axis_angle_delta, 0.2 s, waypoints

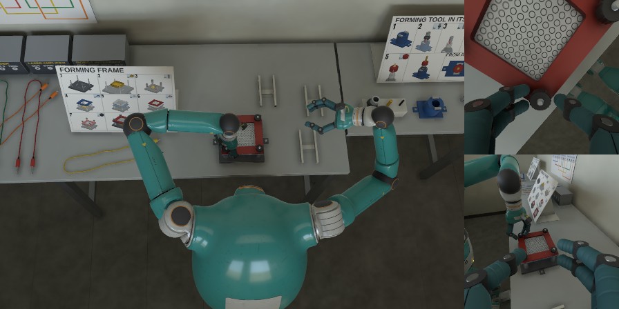R 399 -216 322, 23 86 -45, 97 -24 4, 40, tips 0 -29 146, 12 28 146, -12 28 146. L 367 64 103, -1 0 -100, -84 -54 1, 31, tips 0 25 146, 12 -24 147, -12 -24 147. Base. Camera -236 134 1784, 32 -5 -94, -4 -100 4

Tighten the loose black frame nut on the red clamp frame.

right position: 0.0 0.0 0.0; gripper: 4.0; thumb: 0.0 0.0 0.0; index: 0.0 -0.1 0.0; middle: 0.0 0.0 0.0
left position: 0.0 -0.1 0.0; rotation: 0.01 -0.01 1.00 29.3; gripper: 3.2; thumb: 0.0 0.0 0.0; index: 0.0 0.0 0.0; middle: 0.0 0.0 0.0
base: 0.0 0.0 0.0
